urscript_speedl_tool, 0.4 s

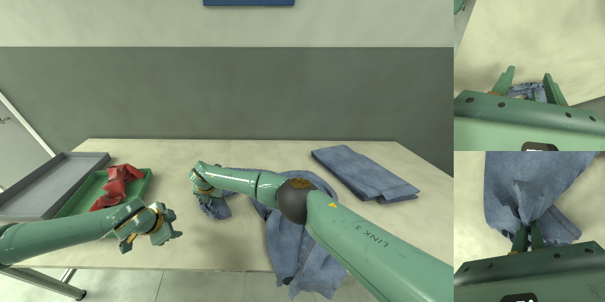R -67 560 395, 5 97 23, 97 0 -22, 8. L -180 526 263, 21 91 37, -51 -22 83, 55. Base. Head 0 37. Camera 1392, 0 60 80, 100 0 0

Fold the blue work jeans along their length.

speedl(in_tool([0.024, 0.006, -0.046, 0.00, 0.00, 0.00]), a=5) # right
rq_move(238) # right
speedl(in_tool([0.000, 0.000, 0.000, 0.00, 0.00, 0.00]), a=5) # left
rq_move(128) # left
set_base([0.000, 0.000, 0.000])
set_head([0.00, 0.00])
